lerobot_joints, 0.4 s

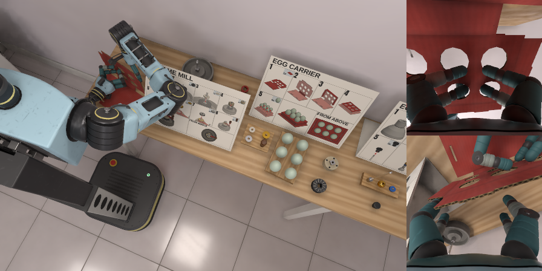R joints 50 24 -65 94 53 -100 6, 452 -83 146, -1 -5 -100, 60 80 -4, 97, tips 19 -56 131, 19 57 131, -19 58 131, -19 -58 131. L joints 14 22 -79 85 -82 -61 26, 448 14 94, 97 -22 -3, 22 97 0, 21, tips 19 19 111, 19 -18 108, -19 -17 108, -19 18 110. Torso joints 862. Base. Camera -103 -567 1235, 31 10 -95, 32 -95 0
{"right_j1.pos": 50.1, "right_j2.pos": 23.6, "right_j3.pos": -64.7, "right_j4.pos": 94.0, "right_j5.pos": 52.9, "right_j6.pos": -100.5, "right_j7.pos": 6.1, "right_grip.pos": 87, "right_thumb_x.pos": 18.8, "right_thumb_y.pos": -56.3, "right_thumb_z.pos": 131.0, "right_index_x.pos": 18.6, "right_index_y.pos": 57.4, "right_index_z.pos": 131.3, "right_middle_x.pos": -18.6, "right_middle_y.pos": 58.0, "right_middle_z.pos": 130.9, "right_ring_x.pos": -18.6, "right_ring_y.pos": -57.7, "right_ring_z.pos": 130.9, "left_j1.pos": 13.8, "left_j2.pos": 22.5, "left_j3.pos": -79.1, "left_j4.pos": 85.2, "left_j5.pos": -82.4, "left_j6.pos": -60.7, "left_j7.pos": 25.5, "left_grip.pos": 19, "left_thumb_x.pos": 18.5, "left_thumb_y.pos": 19.1, "left_thumb_z.pos": 110.6, "left_index_x.pos": 18.6, "left_index_y.pos": -17.9, "left_index_z.pos": 108.4, "left_middle_x.pos": -18.6, "left_middle_y.pos": -17.0, "left_middle_z.pos": 108.2, "left_ring_x.pos": -18.6, "left_ring_y.pos": 18.3, "left_ring_z.pos": 110.0, "t1.pos": 861.9, "forward.pos": 0.0, "left.pos": 0.0, "turn_left.pos": 0.0}

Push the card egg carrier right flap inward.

{"right_j1.pos": 49.5, "right_j2.pos": 23.8, "right_j3.pos": -64.8, "right_j4.pos": 95.3, "right_j5.pos": 52.8, "right_j6.pos": -101.0, "right_j7.pos": 7.2, "right_grip.pos": 90, "right_thumb_x.pos": 18.7, "right_thumb_y.pos": -59.0, "right_thumb_z.pos": 131.1, "right_index_x.pos": 18.6, "right_index_y.pos": 57.4, "right_index_z.pos": 131.3, "right_middle_x.pos": -18.6, "right_middle_y.pos": 58.1, "right_middle_z.pos": 131.2, "right_ring_x.pos": -18.6, "right_ring_y.pos": -57.7, "right_ring_z.pos": 130.8, "left_j1.pos": 13.7, "left_j2.pos": 21.9, "left_j3.pos": -78.9, "left_j4.pos": 84.3, "left_j5.pos": -82.3, "left_j6.pos": -61.0, "left_j7.pos": 25.7, "left_grip.pos": 5, "left_thumb_x.pos": 18.5, "left_thumb_y.pos": 5.6, "left_thumb_z.pos": 101.1, "left_index_x.pos": 18.6, "left_index_y.pos": -1.8, "left_index_z.pos": 99.4, "left_middle_x.pos": -18.6, "left_middle_y.pos": -1.9, "left_middle_z.pos": 101.0, "left_ring_x.pos": -18.6, "left_ring_y.pos": -1.7, "left_ring_z.pos": 89.0, "t1.pos": 861.6, "forward.pos": 0.1, "left.pos": 0.0, "turn_left.pos": 0.0}
